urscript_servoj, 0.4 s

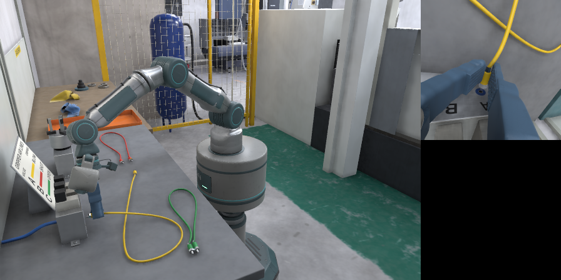R joints -20 49 66 21 59 14, 682 325 54, 2 34 -94, 6 94 34, 10. Torso joints 99. Base. Camera 768 1195 618, -44 -81 -38, -88 48 -1
servoj([-0.3560, 0.8486, 1.1584, 0.3725, 1.0223, 0.2368])
rq_move(226)
set_torso([0.099])
set_base([0.000, 0.000, 0.0000])

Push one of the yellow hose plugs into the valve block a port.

servoj([-0.3452, 0.8945, 1.0716, 0.3662, 1.0626, 0.2435])
rq_move(254)
